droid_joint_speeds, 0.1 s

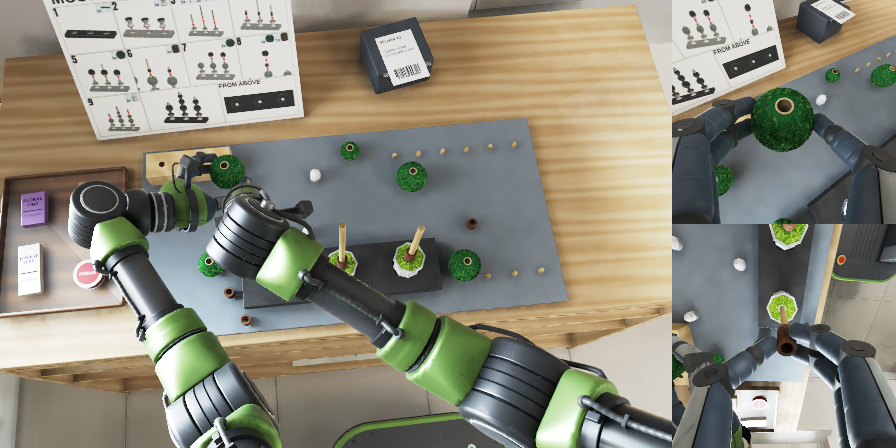R joints -53 40 61 -26 -74 -135, 506 280 213, -5 -2 -100, -98 -17 5, 9, tips 0 -13 145, 12 13 146, -12 12 147. L joints 30 26 61 60 -108 13, 654 336 171, 65 -46 -60, -58 -82 0, 50, tips 0 34 145, 12 -34 147, -12 -34 146. Torso joints 716. Camera 230 193 1082, 33 -3 -94, -11 -99 -1

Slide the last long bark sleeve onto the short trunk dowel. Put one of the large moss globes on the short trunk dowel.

[0.00, -0.01, -0.05, -0.01, 0.05, 0.02, 1.00, 0.000, 0.000, 0.000, 0.000, 0.000, 0.000, 0.000, 0.000, 0.000, 0.00, 0.00, 0.00, 0.00, 0.00, 0.00, 0.72, 0.000, 0.000, 0.000, 0.000, 0.000, 0.000, 0.000, 0.000, 0.000, 0.000]
